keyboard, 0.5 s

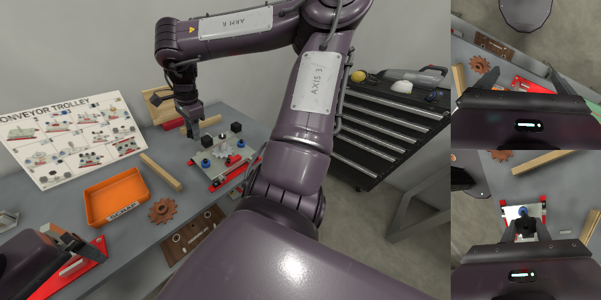R -114 318 431, 0 100 -1, -61 0 79, 40. L -249 314 13, 0 100 0, -46 0 -89, 110. Camera 537, 0 68 74, 100 0 0

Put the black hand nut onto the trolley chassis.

R> d77 f2 w60 x10
